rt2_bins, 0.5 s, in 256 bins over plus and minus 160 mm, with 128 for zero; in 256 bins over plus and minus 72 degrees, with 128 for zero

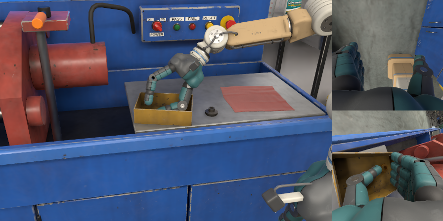R 816 -362 46, 74 22 -64, 67 -36 65, 26, tips 0 -32 180, 43 20 184, 14 20 184, -14 20 184, -43 20 184. L 661 241 47, 0 0 -100, 0 -100 0, 156, tips 0 97 180, 43 -93 183, 14 -93 183, -14 -93 183, -43 -93 183. Camera 968 536 495, -18 -87 -46, -98 20 1

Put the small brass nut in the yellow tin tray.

0 128 128 133 128 128 129 197 128 124 128 128 130 128 128 130 128 128 130 128 128 130 128 128 128 128 128 128 128 0 128 128 128 128 128 128 128 128 128 128 128 128 128 128 128
